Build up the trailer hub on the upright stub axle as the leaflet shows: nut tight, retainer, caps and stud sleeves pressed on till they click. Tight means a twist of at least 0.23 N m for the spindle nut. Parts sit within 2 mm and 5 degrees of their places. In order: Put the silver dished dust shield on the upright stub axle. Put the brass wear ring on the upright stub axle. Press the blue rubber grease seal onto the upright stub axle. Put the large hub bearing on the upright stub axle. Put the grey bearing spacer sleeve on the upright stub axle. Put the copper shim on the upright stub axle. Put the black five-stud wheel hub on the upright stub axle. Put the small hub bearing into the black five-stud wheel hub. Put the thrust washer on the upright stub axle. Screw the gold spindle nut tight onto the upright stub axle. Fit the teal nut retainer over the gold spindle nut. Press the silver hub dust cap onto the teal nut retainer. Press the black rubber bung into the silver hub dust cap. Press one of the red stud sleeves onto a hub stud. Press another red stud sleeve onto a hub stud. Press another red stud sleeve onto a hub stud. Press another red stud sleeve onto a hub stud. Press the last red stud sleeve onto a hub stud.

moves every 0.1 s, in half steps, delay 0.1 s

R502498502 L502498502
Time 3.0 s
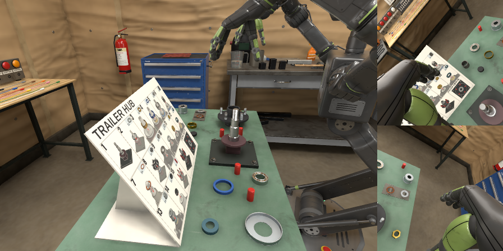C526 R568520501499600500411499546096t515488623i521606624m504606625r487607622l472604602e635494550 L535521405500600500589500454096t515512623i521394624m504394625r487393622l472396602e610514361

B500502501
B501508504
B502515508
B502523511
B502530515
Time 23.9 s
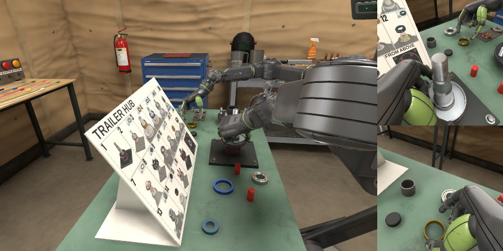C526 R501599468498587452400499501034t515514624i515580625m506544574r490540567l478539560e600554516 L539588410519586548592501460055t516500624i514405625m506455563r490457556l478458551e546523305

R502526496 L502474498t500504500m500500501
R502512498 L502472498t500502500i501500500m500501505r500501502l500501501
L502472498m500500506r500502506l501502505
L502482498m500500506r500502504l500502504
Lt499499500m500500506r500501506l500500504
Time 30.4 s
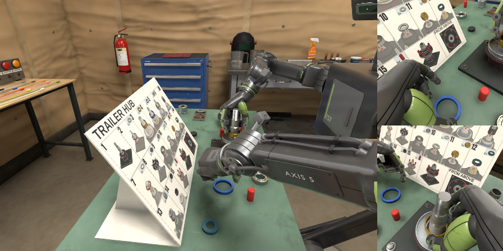C526 R538583410503588452401497489024t516520624i515574625m506545563r490543556l478542551e588544509 L523593366529587539578502438044t515494624i515412625m506456575r490460566l479461559e569528273

R502504502
R502508502
R502508502
R502508502
R502508502
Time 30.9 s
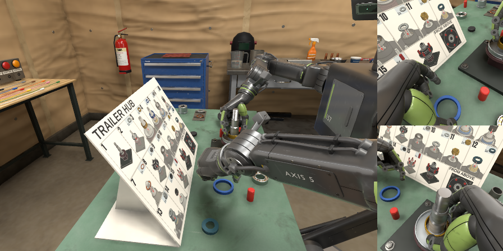C526 R538585411503588452401497489024t516520624i515574625m506545563r490543556l478542551e588546510 L523593366529587539578502438044t515494624i515412625m506456575r490460566l479461559e569528273

R502508500
R502508500
R502506500
hold
Rt500511498i501488498
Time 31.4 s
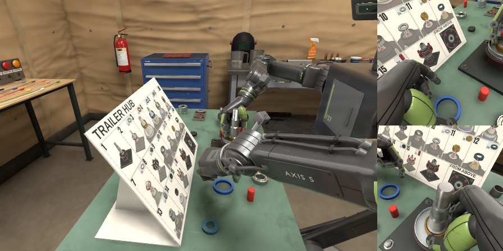C526 R538587410503588452401497489024t516520624i515574625m506545563r490543556l478542551e588547510 L523593366529587539578502438044t515494624i515412625m506456575r490460566l479461559e569528273

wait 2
R502498502t500505499i501494499 L504512500
R502496502t501500500i501500500 L504526500
Rt500498500i500502500 L504536502e489502507
R502494500t500498500i500502500 L504536502e487496511
R502484500 L504530500e489500509
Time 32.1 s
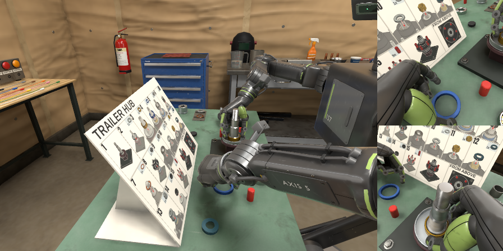C526 R538587411503588452401497489028t516518624i515576625m506545563r490543556l478542551e588547510 L524600366529587539578502438044t515494624i515412625m506456575r490460566l479461559e567529274

R502476500 L502520500
R502472500t500499500m500499504r500499502l500499501 L502510500
R502472500t499499500m500498507r500498506l501498505 L502502500
R502482502t499499500m500499509r500499504l500499504
Rr500497504l500499503
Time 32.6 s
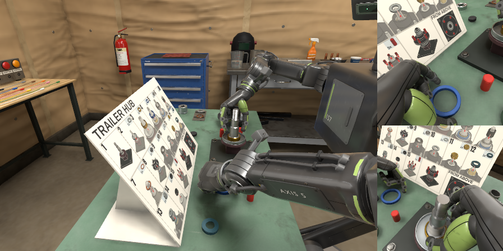C526 R538581411503588452401497489028t516517624i515577625m506543569r490541560l478540555e589544509 L524603366529587539578502438044t515494624i515412625m506456575r490460566l479461559e566529275

Rm500501504r500498504l500500502
R502498500
R500498504t500493500i500506500m500500502l501500502 Lt500495500i500505500
R490498523500502500500t500491500i500509500r500500502
R478498546500504500500l500500502 L502496502i500505500
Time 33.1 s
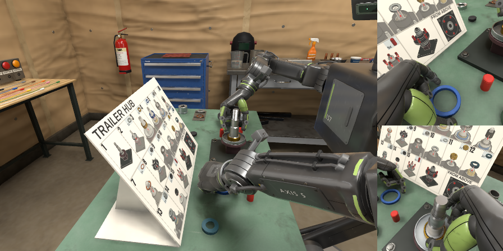C526 R537581413503588452401497489036t515512624i515582625m506543574r490539564l479540557e590544510 L524603366529587539578501438040t516491624i515416625m506456575r490460566l479461559e566529275

R466498567498506500500r500501501 Lt499500500i500501500
R455498582498508500500r500501501 Lt499499500i500502500m500500499r500500499
R445498585500510500500 Lm500500498r500500498l500500499
R439498582500510500500l501499501e521496508 Lt500499500m500500499r500500499l500499500
R435498576500508500500 Li500502500
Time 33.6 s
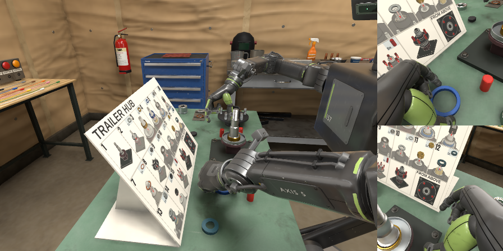C526 R523581434500588452400498497042t515508624i515586625m506543574r490540566l478540559e600545516 L524603366529587539578502438037t515490624i515419625m506456573r490460565l479461559e566529275

R432496574500508500500 Lt501499500m500500499l501500500
R430498575500510500500 Lr500500499
R430498575500510500500 Lt500498500l500500499
R430498573500510502500
R428500573500510502500 L502494500i500502500
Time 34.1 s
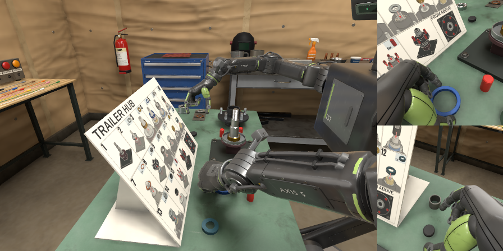C526 R503581455496587451400499505042t515508624i515586625m506543574r490540566l479539560e597547514 L524603366529587539578502438036t515489624i515420625m506456572r490460564l479461558e566529275

R426506569500508500500 L502480502
R424510565500510500500 L503464506
R422520553502510502500 L502446518t500498500
R427532539502508502500 L503430534
R450538523500506502500 L504422550
